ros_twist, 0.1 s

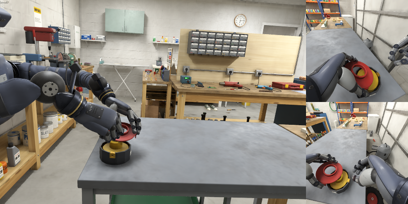R 553 -360 128, 18 56 -81, 95 -31 0, 6, tips 15 37 125, 24 57 125, 6 58 125, -10 40 66, -21 39 60. L 590 -237 87, -7 -61 -79, -98 17 -4, 96, tips 15 13 122, 21 -97 127, 3 -108 125, -12 -99 122, -27 -98 106. Camera 550 -947 371, 20 95 -24, 98 -20 6

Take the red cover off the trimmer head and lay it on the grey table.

right_twist: {linear: {x: 0.002, y: 0.002, z: 0.000}, angular: {x: 0.00, y: 0.00, z: 0.00}}
right_gripper: {position: 0.006}
right_thumb: {thumb_x: 0.000, thumb_y: 0.000, thumb_z: 0.000}
right_index: {index_x: 0.000, index_y: 0.000, index_z: 0.000}
right_middle: {middle_x: 0.000, middle_y: 0.000, middle_z: 0.000}
right_ring: {ring_x: 0.000, ring_y: 0.000, ring_z: 0.000}
right_little: {little_x: 0.000, little_y: 0.000, little_z: 0.000}
left_twist: {linear: {x: 0.102, y: 0.185, z: -0.070}, angular: {x: 0.21, y: -0.14, z: 0.31}}
left_gripper: {position: 0.085}
left_thumb: {thumb_x: 0.000, thumb_y: 0.000, thumb_z: 0.000}
left_index: {index_x: 0.000, index_y: 0.000, index_z: 0.000}
left_middle: {middle_x: 0.000, middle_y: 0.023, middle_z: -0.011}
left_ring: {ring_x: 0.000, ring_y: 0.000, ring_z: 0.000}
left_little: {little_x: 0.000, little_y: 0.000, little_z: 0.000}
